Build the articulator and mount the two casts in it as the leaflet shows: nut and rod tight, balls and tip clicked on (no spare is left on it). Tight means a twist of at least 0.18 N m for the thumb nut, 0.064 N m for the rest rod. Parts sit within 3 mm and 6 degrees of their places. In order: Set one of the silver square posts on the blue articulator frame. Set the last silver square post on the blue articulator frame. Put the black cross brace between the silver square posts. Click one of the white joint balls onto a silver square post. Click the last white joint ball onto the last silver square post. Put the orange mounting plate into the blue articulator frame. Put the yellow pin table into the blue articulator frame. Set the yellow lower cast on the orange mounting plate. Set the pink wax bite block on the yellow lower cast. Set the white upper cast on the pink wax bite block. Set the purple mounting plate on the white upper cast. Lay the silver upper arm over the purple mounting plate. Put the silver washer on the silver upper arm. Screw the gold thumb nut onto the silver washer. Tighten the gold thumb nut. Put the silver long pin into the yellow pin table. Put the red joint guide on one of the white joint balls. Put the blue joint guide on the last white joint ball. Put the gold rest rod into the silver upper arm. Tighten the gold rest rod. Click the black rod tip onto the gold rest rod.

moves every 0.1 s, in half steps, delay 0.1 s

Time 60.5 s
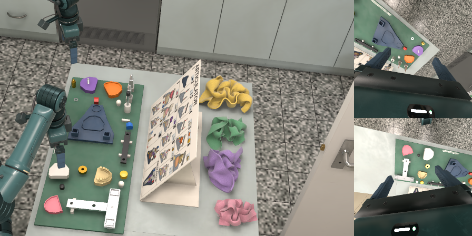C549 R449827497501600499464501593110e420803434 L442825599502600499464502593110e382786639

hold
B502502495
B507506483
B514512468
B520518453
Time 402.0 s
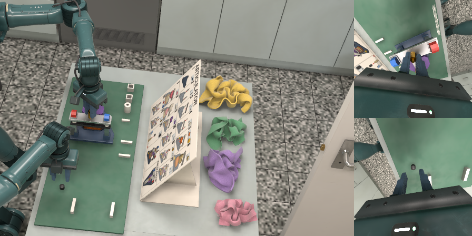C549 R450875502499600499600501496032e406820441 L464855555502600499433502574015e446807629

L500500500500578500500
L500500500500580500500
L500500500500580500500
L500500500500580500500
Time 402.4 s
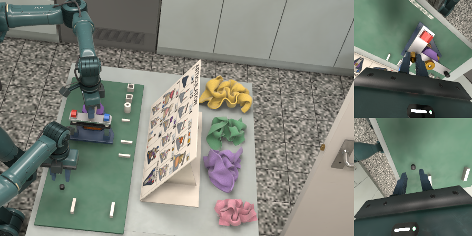C549 R450875502499600499600501496032e406820441 L463855556502600498493502600015e446808629

L500500500502580501500
L500500500502580501500
L500500500500580500500
L500500500500580500500
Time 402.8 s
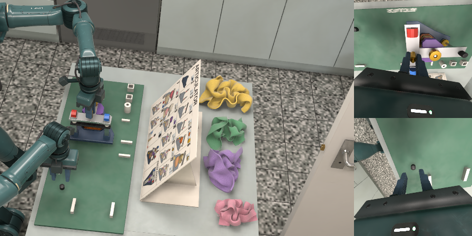C549 R450875502499600499600501496032e406820441 L463855558500600498544502590015e446809629

L500500500500562500500
L500500500500530500500
hold
hold
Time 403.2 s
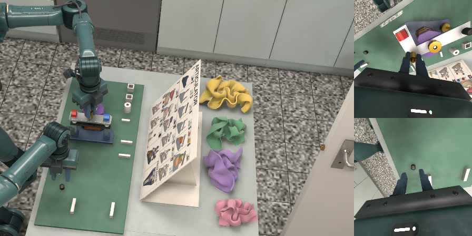C549 R450875502499600499600501496032e406820441 L464855559500600497567502574015e446809629

L500500500500500500514
L500500500500500500510
hold
hold
hold
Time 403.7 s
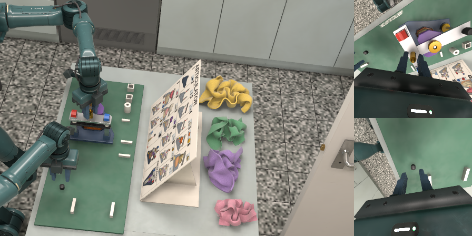C549 R450875502499600499600501496032e406820441 L464855559500600497567502574025e446809629

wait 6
L500500500500486500500
L500500500500462500500
L500500500500444500500
L500500500500438500500
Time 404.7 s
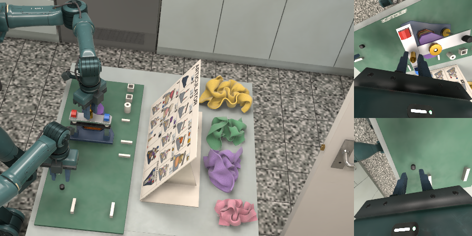C549 R450875502499600499600501496032e406820441 L463855558500600498548502588025e446809629

L500500500500438500500
L500500500500438500500
L500500500500438500500
L500500500500438500500
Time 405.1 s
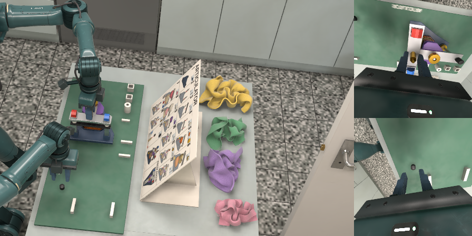C549 R450875502499600499600501496032e406820441 L463855557501600498497502600025e446809629

L499500502500438500500
L499500502500438500500
L500500500500440500500
L499500497500440500500
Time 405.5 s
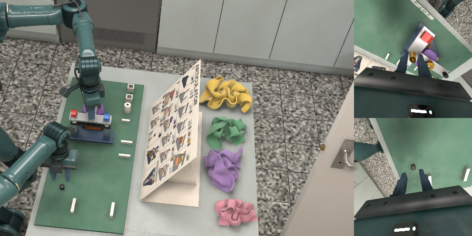C549 R450875502499600499600501496032e406820441 L463855555502600499458502591025e446808629

L498500499500438500500
L500500500500438500500
L502500501500438500500
L500500500500438500500
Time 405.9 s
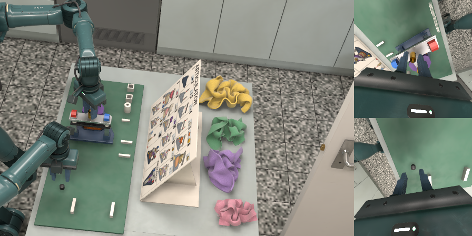C549 R450875502499600499600501496032e406820441 L464855554502600500422502562025e446808629

L500500500500438500500
L499500502500440500500
L500500500500438500500
L500500500500438500500
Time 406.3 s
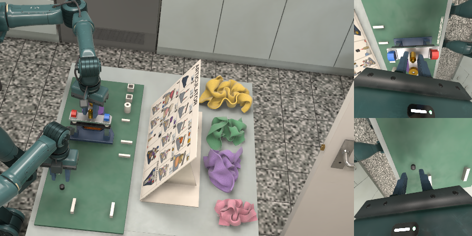C549 R450875502499600499600501496032e406820441 L465855554502600501402502520025e446808629

L500500500500438500500
L500500500500438500500
L500500500500438500500
L500500500500438500500
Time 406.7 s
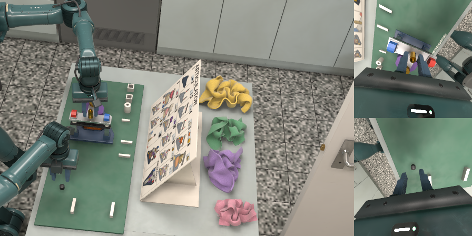C549 R450875502499600499600501496032e406820441 L467855554501600502405502468025e446807629

L500500500501438498500
L500500500501438498500
L501500498500438500500
L500500500500452500500
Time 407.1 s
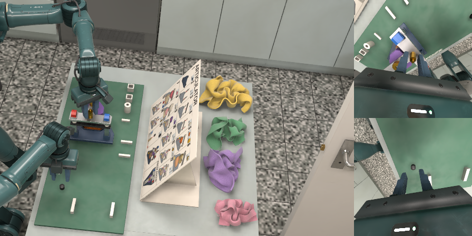C549 R450875502499600499600501496032e406820441 L468855554501600503426502433025e446807628

L500500500500478500500
hold
hold
L499500502
hold
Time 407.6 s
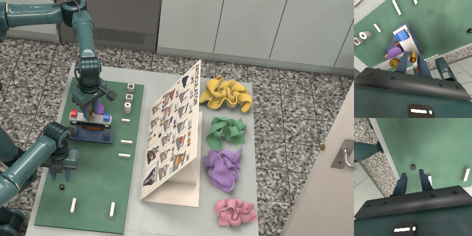C549 R450875502499600499600501496032e406820441 L468855554500600503433502426025e446807629

hold
hold
L500500500500500500494
hold
L500500500500500500494
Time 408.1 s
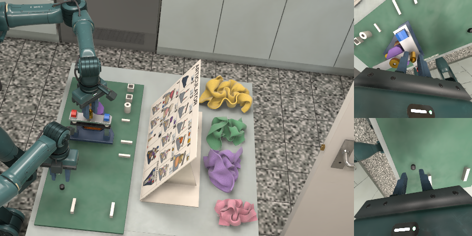C549 R450875502499600499600501496032e406820441 L468855554500600503432502426019e446807629

hold
L500500500500500500494
hold
hold
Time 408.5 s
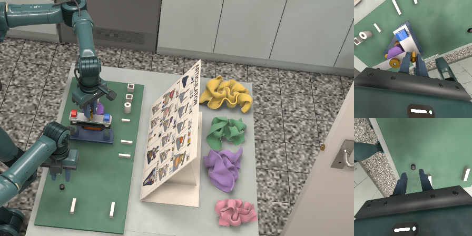C549 R450875502499600499600501496032e406820441 L468855554500600503432502426015e446807629

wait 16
L502500501500518500500
L502500501500550500500
L502500501500572500500
L500500500500578500500
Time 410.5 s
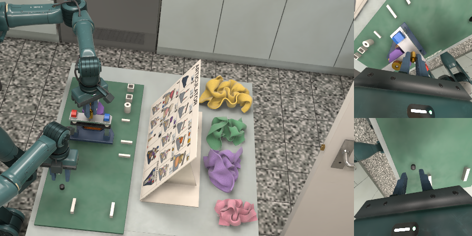C549 R450875502499600499600501496032e406820441 L467855554501600502413502451015e446807629

L500500500500580500500
L500500500500580500500
L500500500500580500500
L500500500500580500500
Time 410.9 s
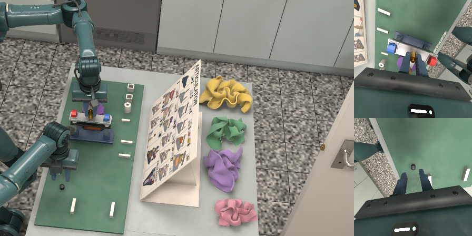C549 R450875502499600499600501496032e406820441 L466855554502600501400502509015e446808629

L500500500500580500500
L500500500500578500500
L500500500500580500500
L501500498500580500500
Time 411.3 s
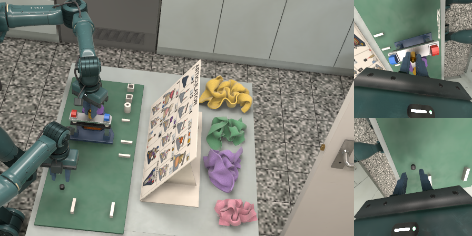C549 R450875502499600499600501496032e406820441 L464855554503600500423502563015e446809629

L501500498500580500500
L500500500500580500500
L500500500500578500500
L500500500500580500500
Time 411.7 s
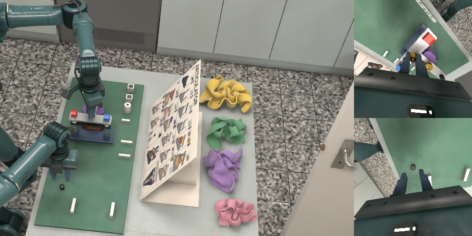C549 R450875502499600499600501496032e406820441 L463855556502600498479502598015e446809629

L500500500500580500500
L500500500500578500500
L500500500502580501500
L500500500502580501500
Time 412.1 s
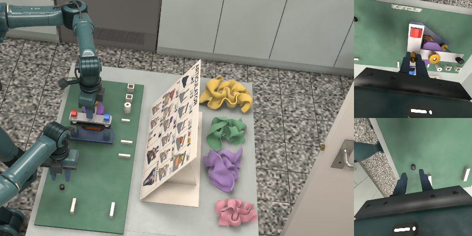C549 R450875502499600499600501496032e406820441 L463855558501600497530502595015e446810629

L500500500500580500500
L500500500500562500500
L500500500500530500500
hold
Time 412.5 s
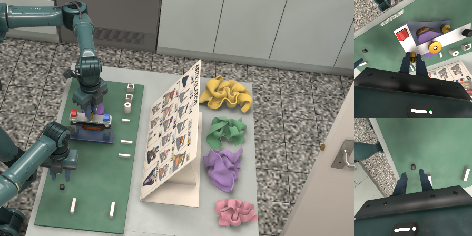C549 R450875502499600499600501496032e406820441 L464855559500600497567502574015e446810629

hold
L500500500500500500514
L500500500500500500510
hold
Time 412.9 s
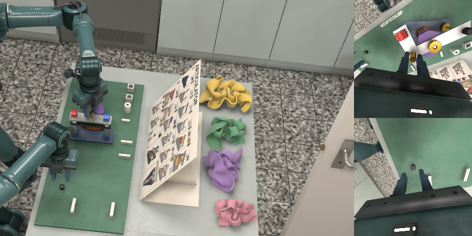C549 R450875502499600499600501496032e406820441 L464855559500600497568502574025e446810629

hold
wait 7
L500500500500486500500
L500500500500462500500
L500500500500444500500
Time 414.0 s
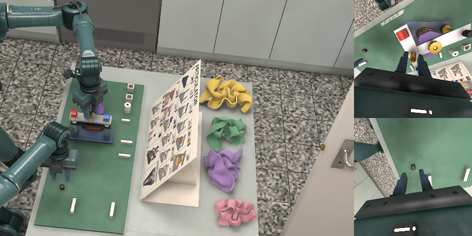C549 R450875502499600499600501496032e406820441 L464855558500600497553502585025e446810629

L500500500500438500500
L500500500500438500500
L499500502500438500500
L497500501500440500500
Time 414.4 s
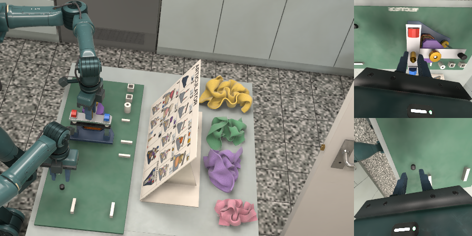C549 R450875502499600499600501496032e406820441 L463855557501600498515502599025e446810629

L498500499500438500500
L501500498500438500500
L500500500500438500500
L500500500500438500500
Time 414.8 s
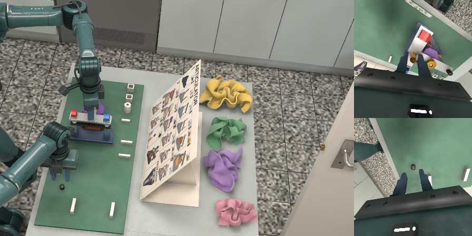C549 R450875502499600499600501496032e406820441 L463855555502600499463502593025e446810629

L500500500500438500500
L500500500500440500500
L500500500500438500500
L500498500500438500500
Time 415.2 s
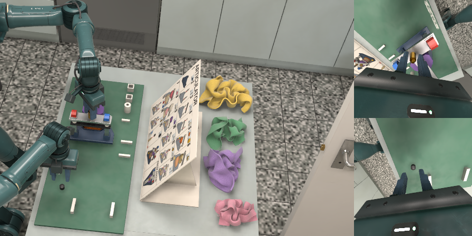C549 R450875502499600499600501496032e406820441 L464855554502600500430502571025e446809629

L502498501500438500500
L501500503500438500500
L499502502500438500500
L500500500500438500500
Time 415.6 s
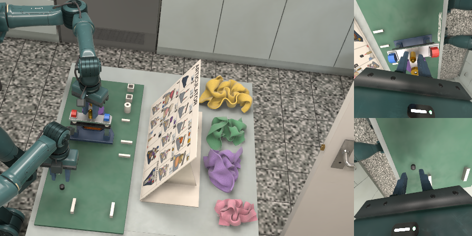C549 R450875502499600499600501496032e406820441 L465855554502600501405502532025e446809629

L501500498500438500500
L500500500500440500500
L500500500500438500500
L500500500500438500500
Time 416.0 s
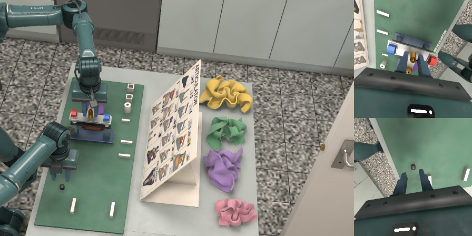C549 R450875502499600499600501496032e406820441 L466855554502600502401502486025e446809629

L501500498500438500500
L500500500500438500500
L498500499500438500500
L498500499500438500500
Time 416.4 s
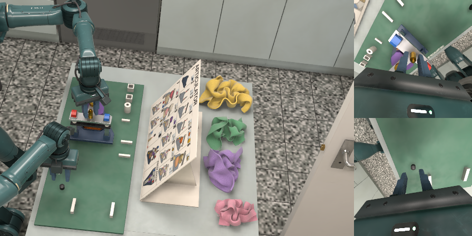C549 R450875502499600499600501496032e406820441 L468855554501600502418502443025e446808629

L500500500500452500500
L500500500500478500500
L500500500500494500500
L500500500
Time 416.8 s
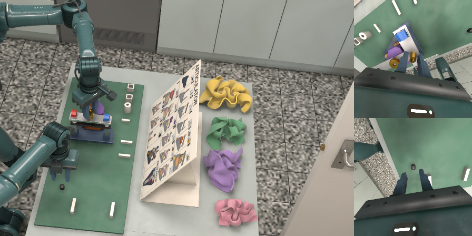C549 R450875502499600499600501496032e406820441 L468855554500600502433502426025e446808628

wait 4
L499500502500500500494
hold
hold
L500500500500500500494
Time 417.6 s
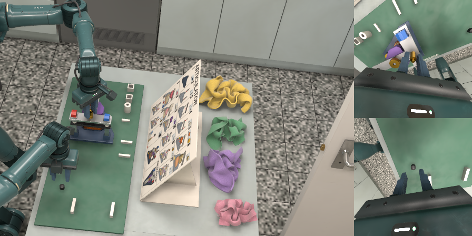C549 R450875502499600499600501496032e406820441 L468855555500600502432502426019e446808629

hold
L500500500500500500495
hold
L500500500500500500495
L500500500500500500504
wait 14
L502500501500518500500
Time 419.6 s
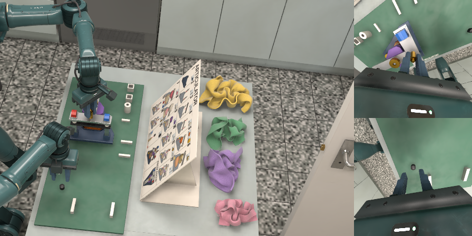C549 R450875502499600499600501496032e406820441 L468855555500600502432502426015e446808629

L502500501500550500500
L502500501500572500500
L500500500500578500500
L501500498500580500500
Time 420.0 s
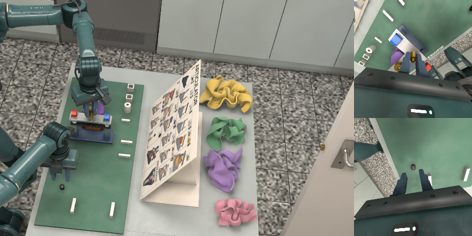C549 R450875502499600499600501496032e406820441 L467855554501600502407502464015e446809629

L501500498500580500500
L500500500500580500500
L500500500500582500500
L501500498500580500500
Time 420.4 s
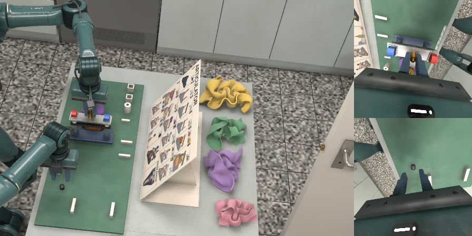C549 R450875502499600499600501496032e406820441 L465855554502600501403502523015e446809629

L501500498500580500500
L501500498500580500500
L500500500500580500500
L500500500500580500500
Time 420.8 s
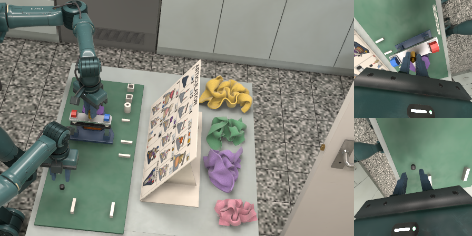C549 R450875502499600499600501496032e406820441 L464855555503600499439502579015e446810628

L500500500500580500500
L501500498500580500500
L501500498500578500500
L498500499500580500500
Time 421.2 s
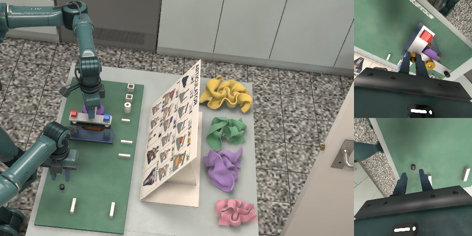C549 R450875502499600499600501496032e406820441 L463855556502600498486502599015e446810628

L498500499500580500500
L500500500500580500500
L500500500500580500500
L498500499500580500500
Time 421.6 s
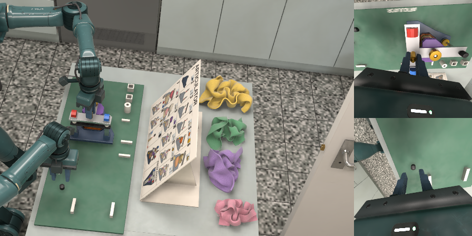C549 R450875502499600499600501496032e406820441 L463855558500600497544502590015e446811628

L498500499500562500500
L500500500500530500500
hold
hold
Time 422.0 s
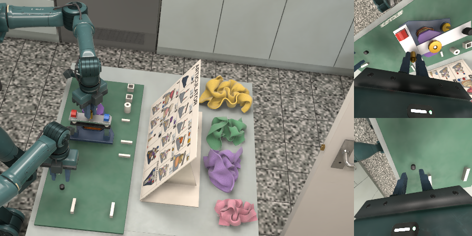C549 R450875502499600499600501496032e406820441 L464855558500600497568502573015e447811628

L500500500500500500514
L500500500500500500510
hold
hold
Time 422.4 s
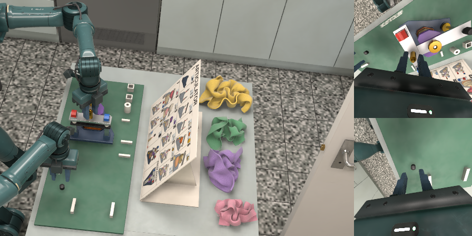C549 R450875502499600499600501496032e406820441 L464855558500600497568502573025e447811628

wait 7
L500500500500486500500
L500500500500462500500
L500500500500444500500
L500500500500438500500
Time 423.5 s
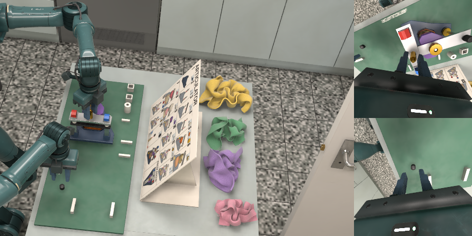C549 R450875502499600499600501496032e406820441 L463855558500600497548502588025e446811628

L499500502500438500500
L499500502500438500500
L500500500500438500500
L500500500500438500500
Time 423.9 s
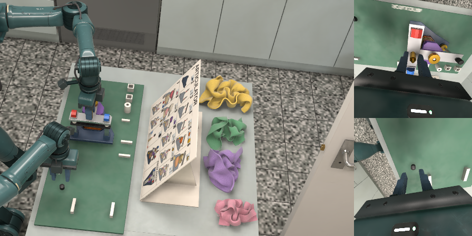C549 R450875502499600499600501496032e406820441 L463855557502600498503502600025e446810629

L500500500500440500500
L500500500500440500500
L500500500500438500500
L500500500500438500500
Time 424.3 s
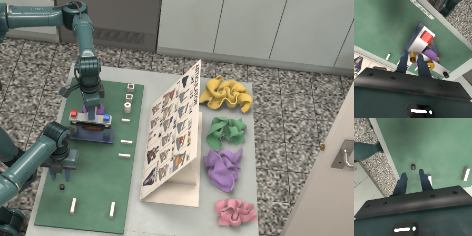C549 R450875502499600499600501496032e406820441 L463855555503600499458502591025e446810628

L500500500500438500500
L500500500500438500500
L500500500500438500500
L500500500500438500500
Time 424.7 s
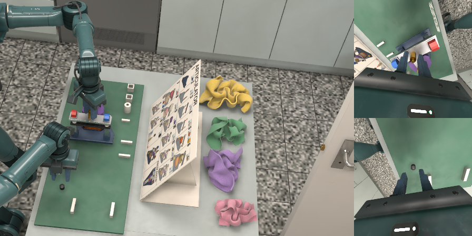C549 R450875502499600499600501496032e406820441 L464855554503600500422502562025e446810628

L500500500500438500500
L500500500500438500500
L500500500500440500500
L500500500500440500500
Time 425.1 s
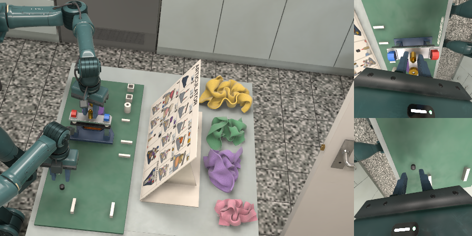C549 R450875502499600499600501496032e406820441 L465855553502600501402502521025e446810628

L500500500500438500500
L500500500500438500500
L500500500500438500500
L500500500500438500500
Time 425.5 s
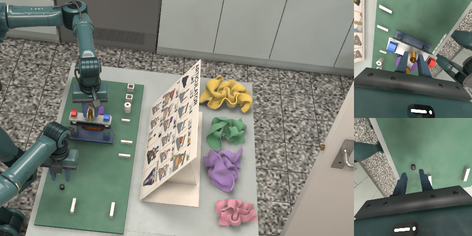C549 R450875502499600499600501496032e406820441 L467855553501600502405502469025e446810628

L500500500500438500500
L500500500500440500500
L500500500500438500500
L500500500501452498500
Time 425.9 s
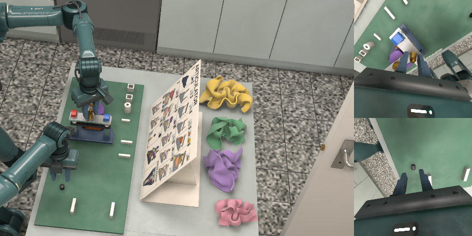C549 R450875502499600499600501496032e406820441 L468855554500600503425502434025e446809628

L500500500501476498500
hold
hold
hold
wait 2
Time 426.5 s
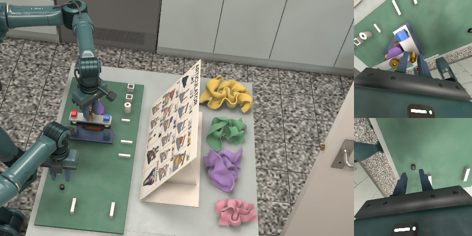C549 R450875502499600499600501496032e406820441 L468855554501600503432503427025e446809628

hold
L499500502500500500494
hold
L502500501500500500494
hold
L500500500500500500494
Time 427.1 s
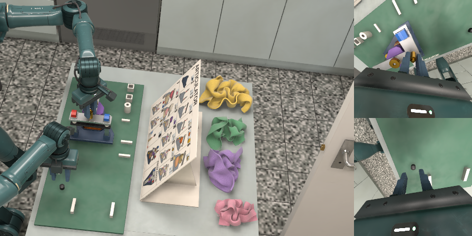C549 R450875502499600499600501496032e406820441 L468855554501600503432503427016e446809628

hold
hold
hold
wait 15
L500500500500518500500
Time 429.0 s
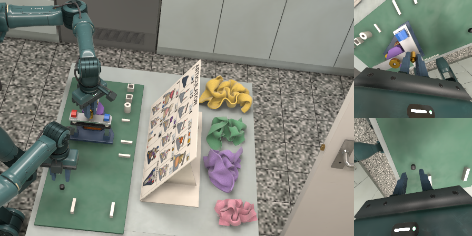C549 R450875502499600499600501496032e406820441 L468855554501600503431503428015e446809628

L500500500500550500500
L500500500500572500500
L502500501500580500500
L502500501500580500500
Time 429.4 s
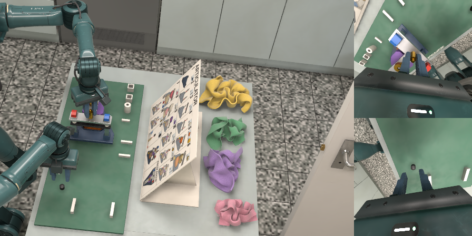C549 R450875502499600499600501496032e406820441 L467855554502600502406503465015e446809628

L500500500500580500500
L500500500500580500500
L500500500500578500500
L501500498500580500500
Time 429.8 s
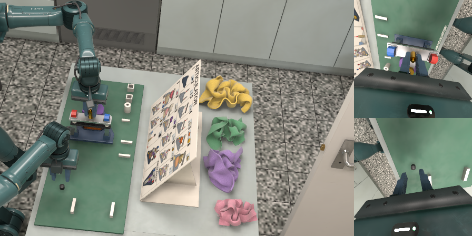C549 R450875502499600499600501496032e406820441 L465855554503600501405503531015e446810629

L501500498502582501500
L500500500500580500500
L500500500500580500500
L500500500500580500500
